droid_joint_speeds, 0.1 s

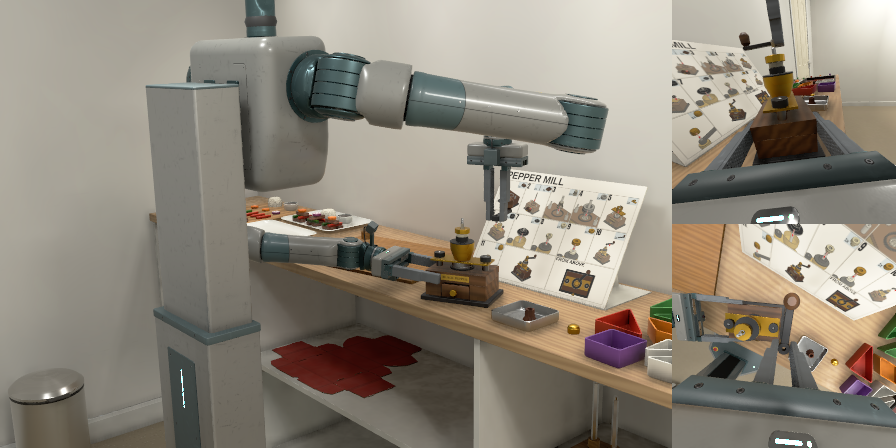R joints 75 44 -80 116 80 -94 50, 536 -207 213, 0 0 -100, 35 -94 0, 21. L joints 8 23 -47 98 108 -21 92, 492 -79 58, 40 -91 -9, -92 -40 0, 100. Torso joints 877. Base. Camera -841 -1400 607, 59 78 -22, 79 -61 -3

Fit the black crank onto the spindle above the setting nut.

[-0.01, -0.29, 0.05, 0.08, 0.03, -0.12, 0.93, 0.93, 0.00, 0.00, 0.00, 0.00, 0.00, 0.00, 0.00, 0.30, 0.000, 0.000, 0.000, 0.00]
